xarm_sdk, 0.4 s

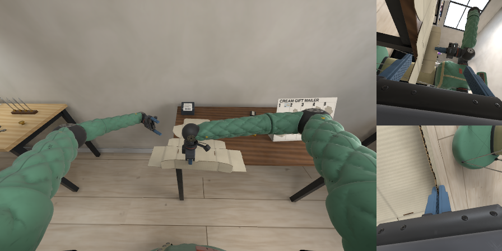R 540 -11 71, -12 1 -99, -99 6 12, 2. L 816 215 71, -62 -79 0, 0 0 100, 110. Base. Head 0 41. Camera 150 2 695, 74 0 -67, 0 -100 0
right.set_servo_cartesian([540.2, -11.2, 70.8, 172.9, -0.1, -93.6])
right.set_gripper_position(19)
left.set_servo_cartesian([815.7, 215.4, 70.6, 89.9, 0.1, -38.2])
left.set_gripper_position(850)
base.move(0.0, 0.0, 0.0)
head.move(0.0, 41.3)

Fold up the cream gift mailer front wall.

right.set_servo_cartesian([562.6, -11.2, 66.7, 158.1, 0.0, -90.6])
right.set_gripper_position(0)
left.set_servo_cartesian([815.5, 215.4, 70.6, 90.0, 0.2, -38.2])
base.move(0.0, -0.1, 0.0)
